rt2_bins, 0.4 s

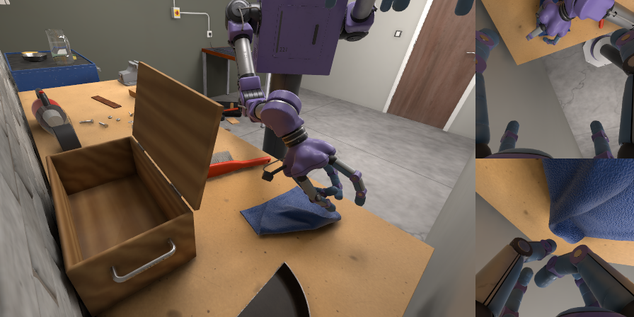R 767 -39 68, 42 52 -74, -76 65 1, 36, tips 0 -10 179, -23 0 138, 0 46 179, -68 0 179. L 685 -7 500, 0 0 -100, -44 -90 0, 195, tips 0 110 179, 110 0 179, 0 -110 179, -110 0 179. Camera 1196 -324 478, -84 7 -54, 5 100 5

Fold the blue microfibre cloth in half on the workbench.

0 130 129 105 132 133 128 208 128 128 128 128 128 128 128 128 128 128 128 128 128 128 128 128 128 128 0 128 128 128 128 128 128 128 128 128 128 128 128
